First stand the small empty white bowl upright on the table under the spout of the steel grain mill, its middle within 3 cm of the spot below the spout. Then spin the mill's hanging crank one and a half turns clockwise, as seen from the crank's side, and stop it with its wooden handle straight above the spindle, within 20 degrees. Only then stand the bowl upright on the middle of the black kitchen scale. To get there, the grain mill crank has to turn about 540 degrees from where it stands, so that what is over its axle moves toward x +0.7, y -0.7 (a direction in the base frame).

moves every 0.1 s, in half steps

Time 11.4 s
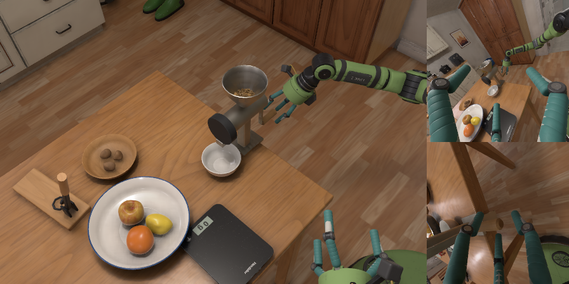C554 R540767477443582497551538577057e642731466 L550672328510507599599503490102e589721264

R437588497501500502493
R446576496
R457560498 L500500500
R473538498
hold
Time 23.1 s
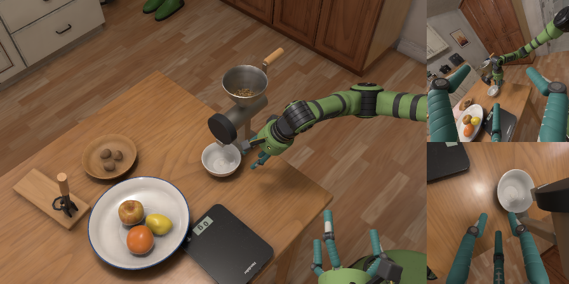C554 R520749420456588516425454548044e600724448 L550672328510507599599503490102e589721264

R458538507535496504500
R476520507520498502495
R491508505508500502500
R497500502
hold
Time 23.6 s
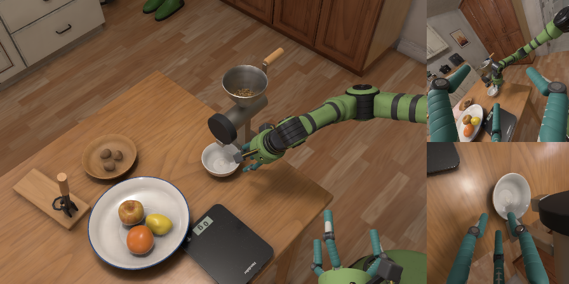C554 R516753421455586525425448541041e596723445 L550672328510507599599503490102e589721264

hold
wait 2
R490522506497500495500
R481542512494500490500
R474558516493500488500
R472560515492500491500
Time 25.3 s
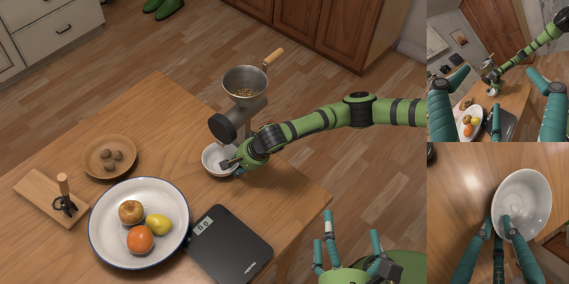C554 R508769425461590521422455543013e595725440 L550672328510507599599503490102e589721264

hold
R500498500
hold
R502496499
R507488496
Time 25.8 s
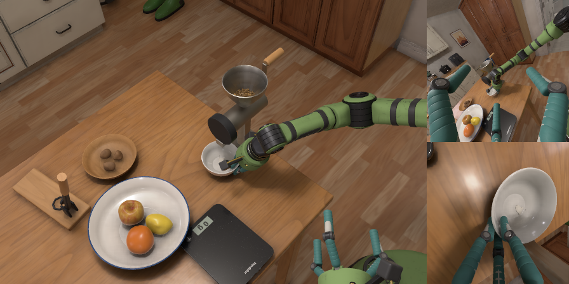C554 R508769425461590521422456543011e595725440 L550672328510507599599503490102e589721264

R516478492
R523468488
R527464486
R521472489
hold
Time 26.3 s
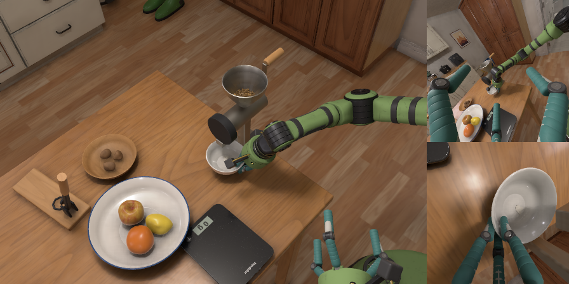C554 R512764423461590521422455543011e596725442 L550672328510507599599503490102e589721264

hold
hold
hold
hold
R500490474500492500500
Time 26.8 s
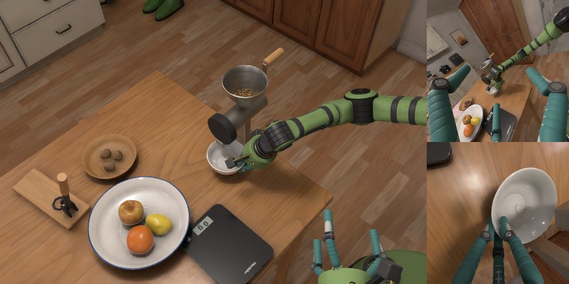C554 R513764423461590521422456543011e596724443 L550672328510507599599503490102e589721264

R499482444500482500500
R497474411499468498500
R497472389499460498500
R498472374498456497500
R502476365498454497500e469498446
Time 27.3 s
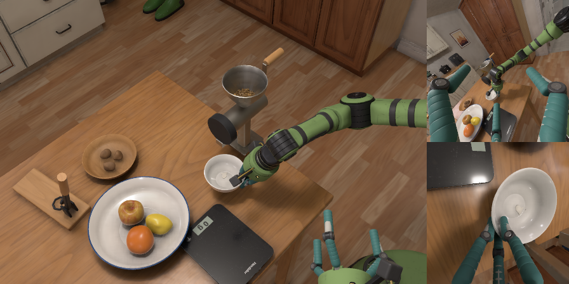C554 R512759405459590512413457526011e592723438 L550672328510507599599503490102e589721264

R506480360498452497500e471502441
R511488357498452497500
R512494356498452497500
R515500360498454497500
R514506374498458497500
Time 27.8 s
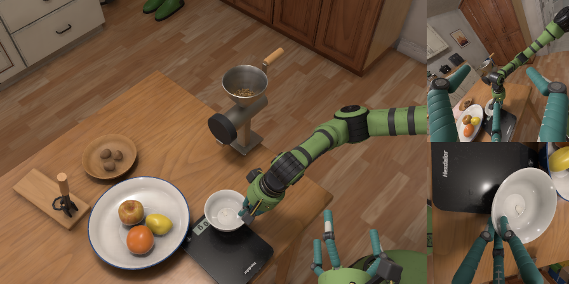C554 R513758381460592499408460501011e586723426 L550672328510507599599503490102e589721264

R511510392499462498500
R506520419497472499500
R502528442498480501500
R496534467
R494534483
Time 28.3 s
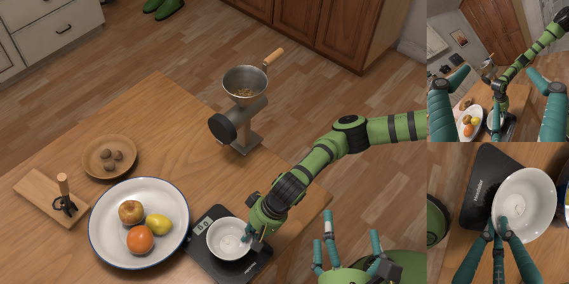C554 R514763364462592491409461484011e584724418 L550672328510507599599503490102e589721264

R495524491
R498514497
R499504498500500500500
hold
hold
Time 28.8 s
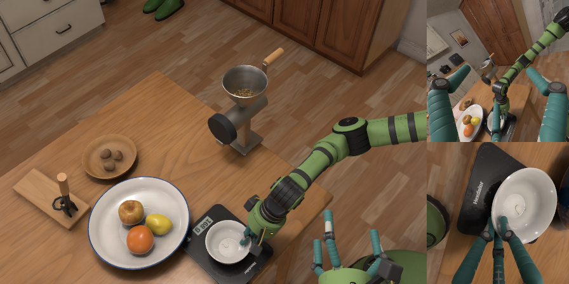C554 R514765364462592491409461483011e584725417 L550672328510507599599503490102e589721264

hold
R500502500500500500530
hold
hold
hold
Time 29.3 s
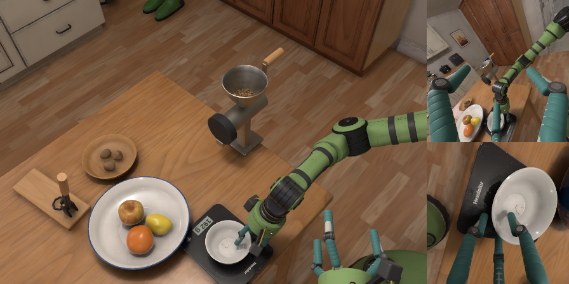C554 R514765364462592491409461483042e584725417 L550672328510507599599503490102e589721264

R503496501
R511476503
R522452505
R531432509
R542422512e499486524
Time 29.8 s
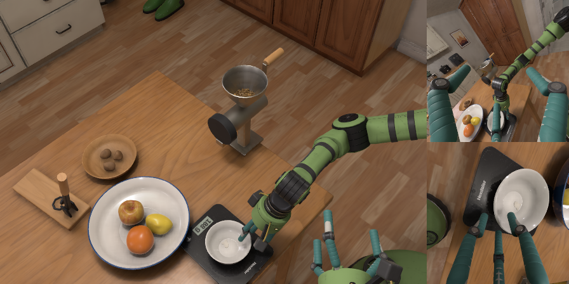C554 R516760364462592491410461483042e584723419 L550672328510507599599503490102e589721264

R554420516
R564418517
R572420522
R574426520e502468546
R568438519e500454549
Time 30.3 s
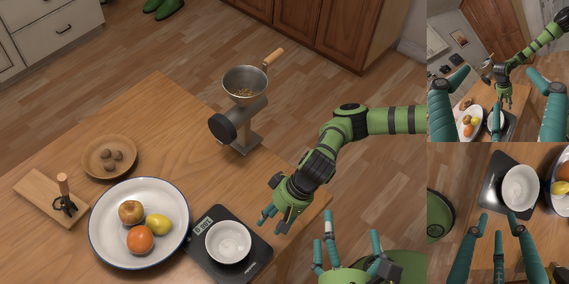C554 R529743368461592491410460483042e585721426 L550672328510507599599503490102e589721264

R557450517e499448548
R538468512
hold
hold
hold
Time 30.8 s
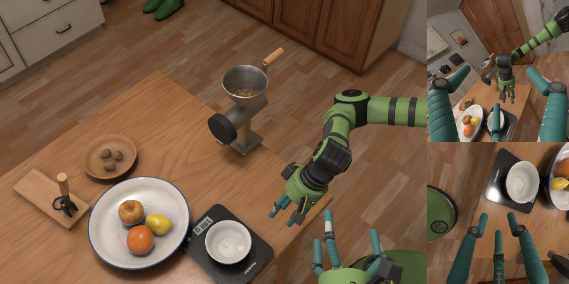C554 R535738369462592491410461483042e585714432 L550672328510507599599503490102e589721264

R500500500
hold
hold
hold
hold
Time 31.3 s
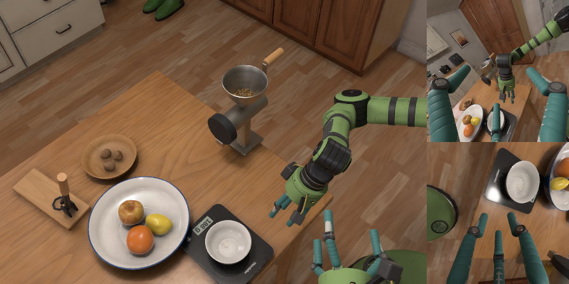C554 R535738369462592491409461483042e585714432 L550672328510507599599503490102e589721264

hold
hold
hold
hold
hold
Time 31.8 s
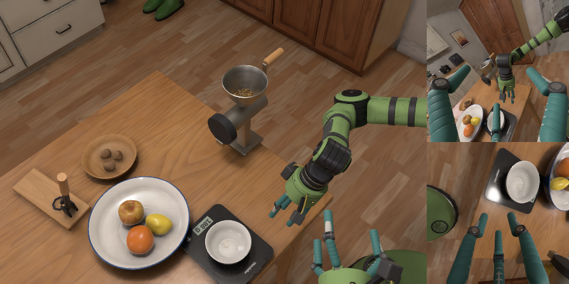C554 R535738369462592491409461483042e585714432 L550672328510507599599503490102e589721264

done
